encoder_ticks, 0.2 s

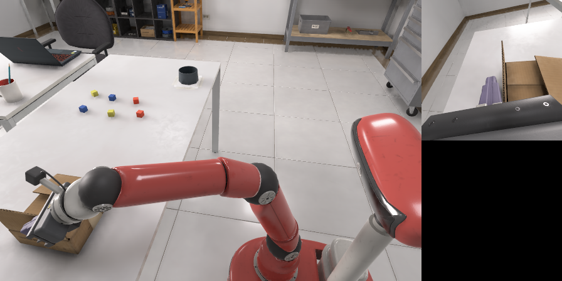R joints -27 16 4 61 -22 50 24, 651 272 144, 81 17 -56, 20 -98 0, 0. Torso joints 107. Camera 222 494 628, 14 -76 -64, -98 -18 0
1742,2234,2094,2739,1801,2619,2323,0,107

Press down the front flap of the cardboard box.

1791,2198,2096,2790,1844,2591,2275,0,107
